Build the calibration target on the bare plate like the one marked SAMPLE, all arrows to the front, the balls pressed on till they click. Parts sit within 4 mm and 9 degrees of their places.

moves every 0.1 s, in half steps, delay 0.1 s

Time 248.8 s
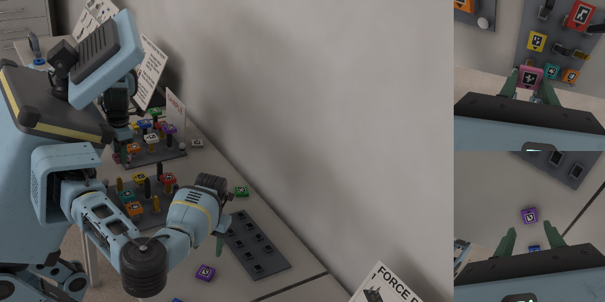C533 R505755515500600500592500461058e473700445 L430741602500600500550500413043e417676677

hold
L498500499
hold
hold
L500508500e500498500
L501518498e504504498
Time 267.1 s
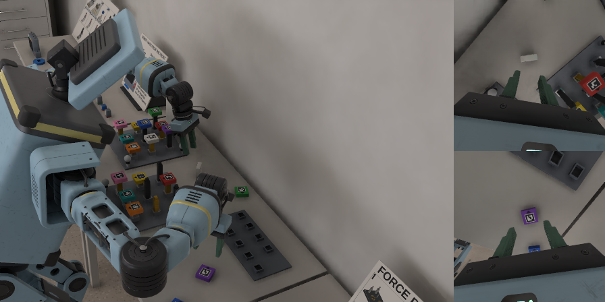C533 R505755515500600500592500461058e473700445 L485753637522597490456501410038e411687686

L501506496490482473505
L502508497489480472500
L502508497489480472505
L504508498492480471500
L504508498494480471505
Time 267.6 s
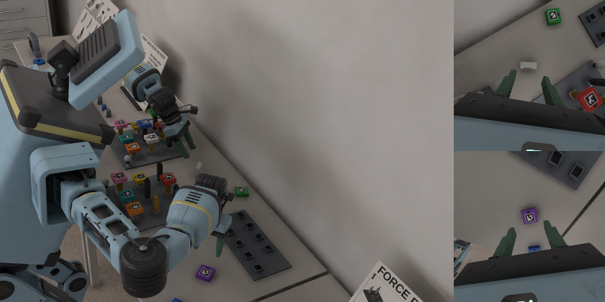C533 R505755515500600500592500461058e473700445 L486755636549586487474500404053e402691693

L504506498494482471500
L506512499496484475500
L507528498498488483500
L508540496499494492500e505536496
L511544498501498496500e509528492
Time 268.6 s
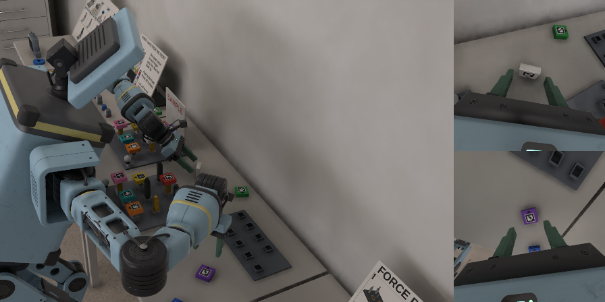C533 R505755515500600500592500461058e473699445 L490768635571570493490501400060e400708693

hold
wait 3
L504504501
L507508500500500500503
L514516498499502502500
L520520497499504502495
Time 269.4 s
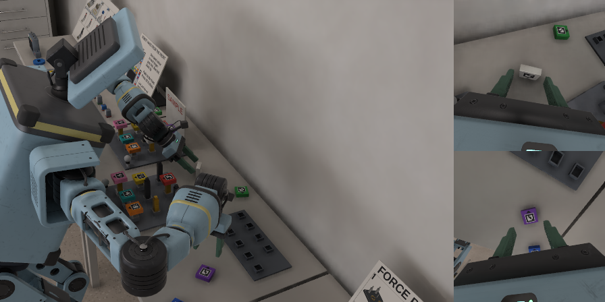C533 R505755515500600500592500461058e473699445 L490769635571571493490501400063e401708693

L521524498
L521522498
L516516499
L508510499
L504504498
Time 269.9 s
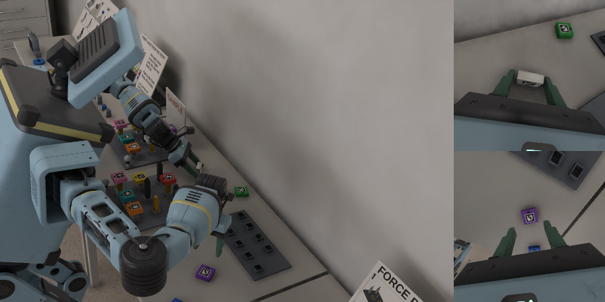C533 R505755515500600500592500461058e473699445 L496774635570571492488500401058e404711690

hold
L500500500
L500500500500500500492
hold
L500500500500500500492
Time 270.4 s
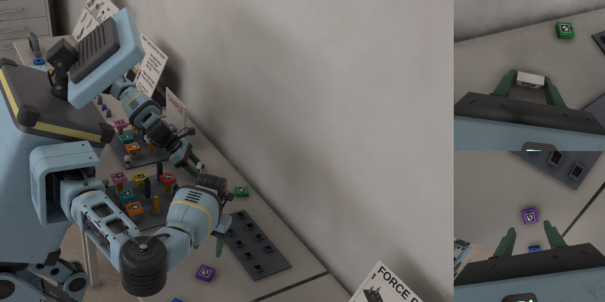C533 R505755515500600500592500461058e473699445 L496775635570571492488500401050e405712690

hold
L500500500500500500492
hold
L500500500500500500492
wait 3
L499492502e503488502
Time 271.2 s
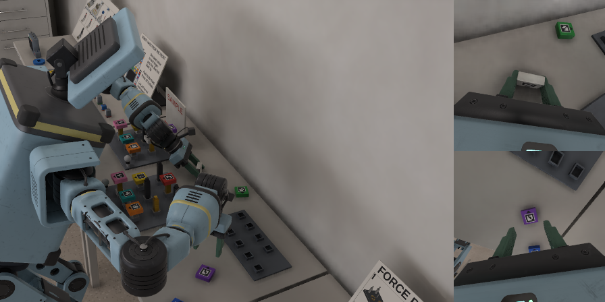C533 R505755515500600500592500461058e473699445 L496775635570571492488500401043e405712690

L499484502
L500468500
L500452497
L496448495501498506500
L494448491502494511500e515450494
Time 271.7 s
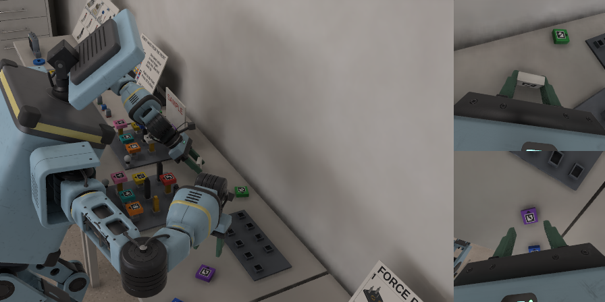C533 R505755515500600500592500461058e473700445 L496768634570571492488500401043e405707691

L495452486503490520500e529440482
L492460481503488530500
L488462479502486534500
L485464476502484534500
L482464474500484533500
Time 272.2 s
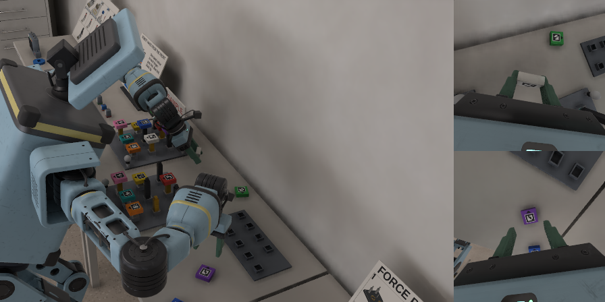C533 R505755515500600500592500461058e473700445 L494755630554584499498500400043e412693686

L480464470499484534500
L480468467498484533500
L480470463498484533500
L477472460495486534500
L474474458495486534500
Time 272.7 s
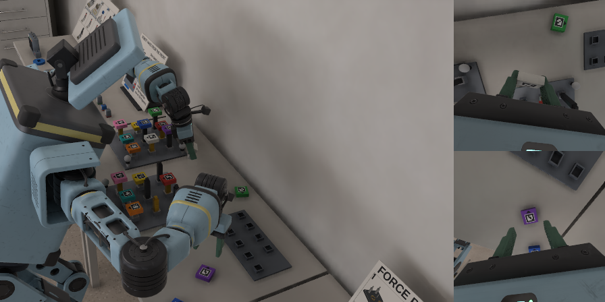C533 R505755515500600500592500461058e473700445 L488746622525597504513501401043e422684675

L472480454495486534500
L470484450494488535500
L468488449492488534500
L466492449490488533500
L466496449490488533500
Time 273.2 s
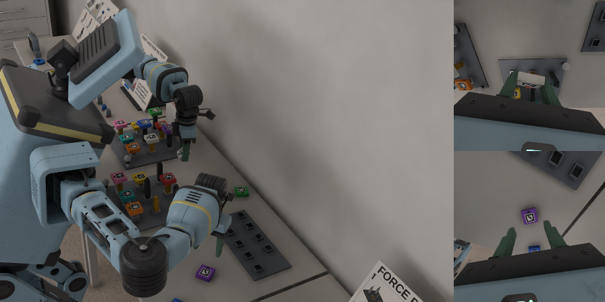C533 R505755515500600500592500461058e473700445 L481741609492600499525501403043e430683664

L465498446489488534500
L465500446488488533500
L464502445489488532500
L465500446489488532500
L465500446486488532500
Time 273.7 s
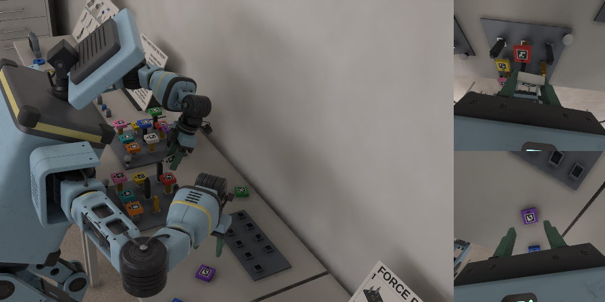C533 R505755515500600500592500461058e473700445 L471740594463592486536501407043e435689655

L465500446486488532500e511526478
L467502448486488532500
L472512451487490528500
L476526459487492520500
L483538472492496511500
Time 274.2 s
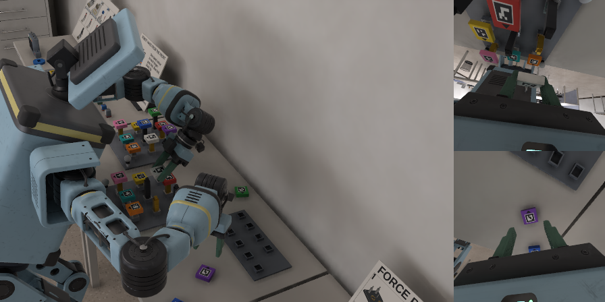C533 R505755515500600500592500461058e473700445 L462741580440574470546501411043e438698649

L491544488
L498536496
L500522500
L502510501
hold
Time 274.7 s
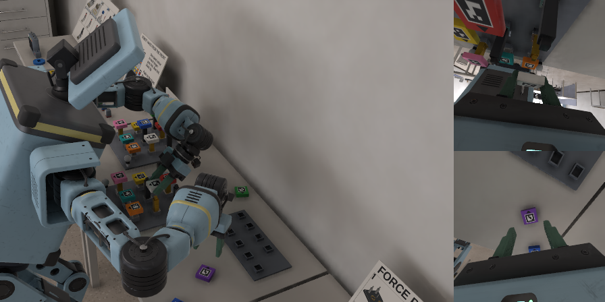C533 R505755515500600500592500461058e473700445 L459750576437570466547500412043e439705648

hold
hold
L500506500
L501512498
L501522498
L501528498
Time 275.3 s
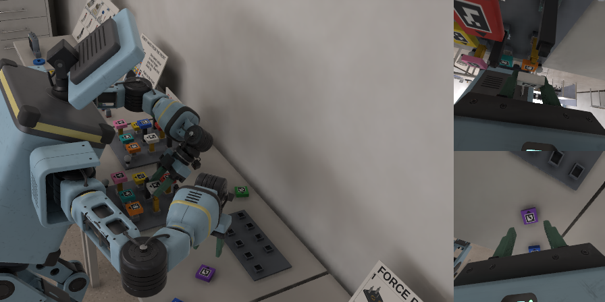C533 R505755515500600500592500461058e473700445 L460752576437570466547500412043e439706648

L501526498
L500518500
hold
hold
hold
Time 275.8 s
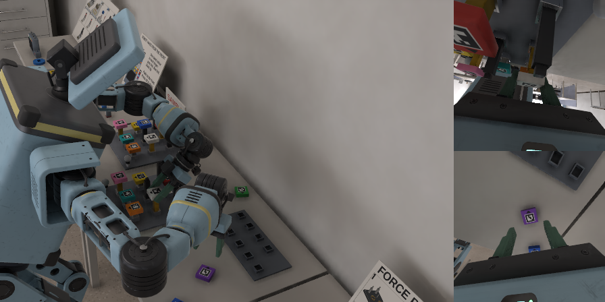C533 R505755515500600500592500461058e473700445 L460758576437570466547500412043e439709647

L501502498500498500500
L501504498
L500506500
L500506500
L500506500
L500506500
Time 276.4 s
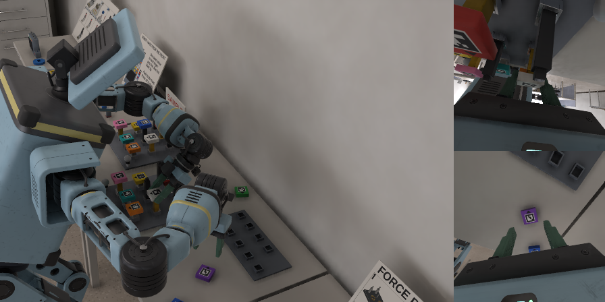C533 R505755515500600500592500461058e473700445 L460759576438570466548500412043e439709647

L500504500
L500504500
L500506500
L500506500
L500504500
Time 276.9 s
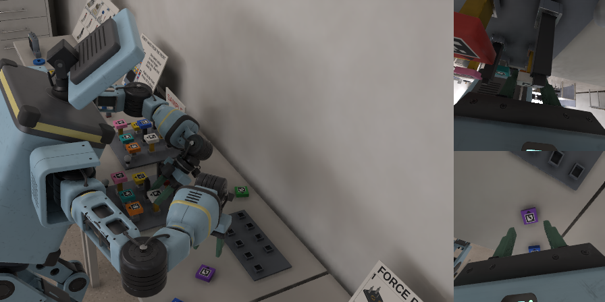C533 R505755515500600500592500461058e473700445 L460760576438570466548500412043e439710647

L500504500
hold
L500502500
L500502500
L500504500
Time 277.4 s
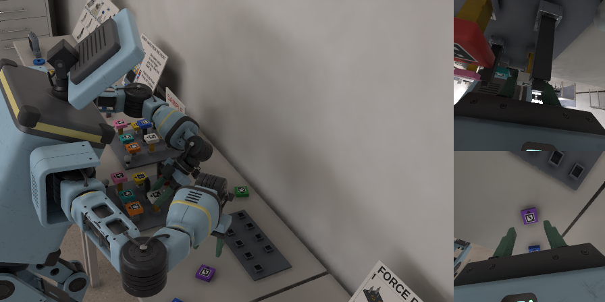C533 R505755515500600500592500461058e473700445 L460761576438570466548500412043e439710647

hold
hold
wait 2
L500504500500500500514
L500504500500500500511
hold
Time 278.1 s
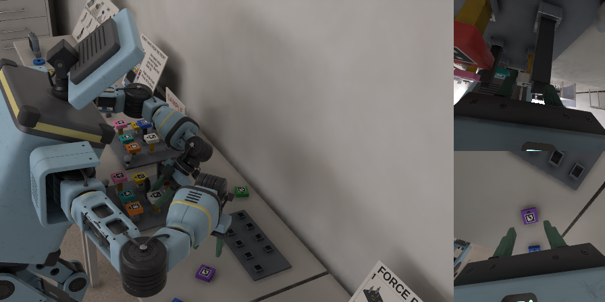C533 R505755515500600500592500461058e473700445 L460762576437570466548500412056e439711646

hold
hold
L500498500
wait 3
L500494500
L500484500
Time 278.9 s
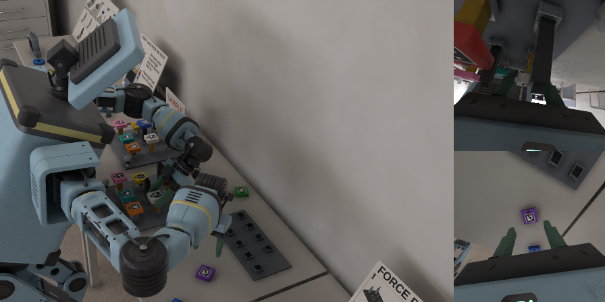C533 R505755515500600500592500461058e473700445 L460762575438570466548500412054e439711646

L500468500
L500454500
L496438505
L495430514501502498500
L488438536504508491500
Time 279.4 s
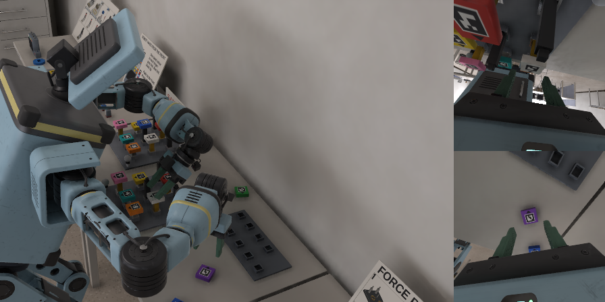C533 R505755515500600500592500461058e473700445 L460751576438570466548500412054e439705648

L479452557509514484500
L476466572511518478500
L474476581509522474500
L475480584510524473500
L475482584510522473500
